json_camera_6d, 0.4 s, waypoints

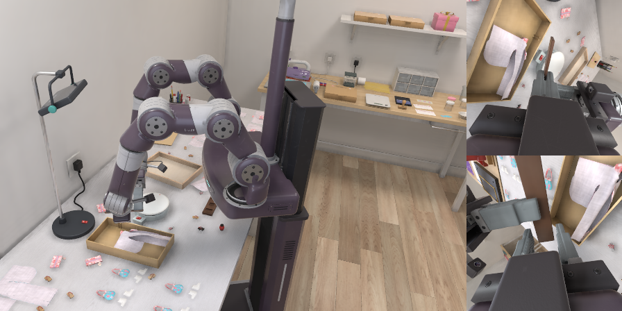R -321 177 1274, 9 96 -25, -19 26 95, 40. L -363 185 1251, -20 27 94, -9 -96 25, 3. Base. Camera 986, 7 -86 -51
{"right": {"position": [-0.321, 0.177, 1.274], "rotation": [-0.978, 0.034, -0.205, -0.190, 0.262, 0.946], "gripper": 0.040}, "left": {"position": [-0.363, 0.185, 1.251], "rotation": [-0.976, 0.037, -0.213, -0.092, -0.963, 0.253], "gripper": 0.003}, "base": [0.000, 0.000, 0.000]}

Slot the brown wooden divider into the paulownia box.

{"right": {"position": [-0.323, 0.166, 1.276], "rotation": [-0.978, 0.034, -0.206, -0.190, 0.262, 0.946], "gripper": 0.040}, "left": {"position": [-0.363, 0.185, 1.251], "rotation": [-0.976, 0.036, -0.213, -0.091, -0.963, 0.253], "gripper": 0.000}, "base": [0.000, 0.000, -0.001]}
